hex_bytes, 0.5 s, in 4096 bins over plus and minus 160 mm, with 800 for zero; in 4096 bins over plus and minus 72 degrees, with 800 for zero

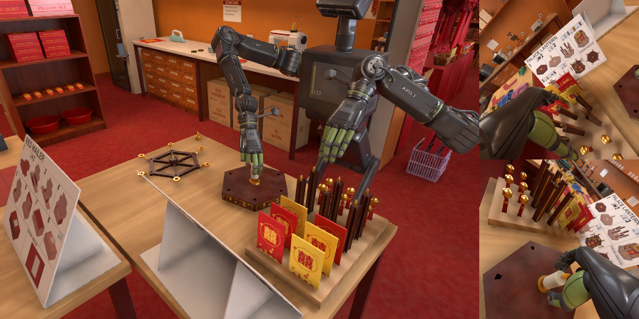R 52 556 909, -1 100 0, 15 0 -99, 45, tips 15 17 124, 23 77 126, 7 77 125, -10 40 66, -22 39 59. L 258 387 731, 0 100 0, 68 0 73, 96, tips 15 12 123, 21 -106 124, 4 -106 125, -13 -107 122, -28 -104 102. Base. Camera 626, 0 50 87, 100 0 0

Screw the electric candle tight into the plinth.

7F780F7FA7F17F75F488F8008008008008008008008008008008008008008008007FD7FE802800800800000800800800800800800800800800800800800800800800800800800
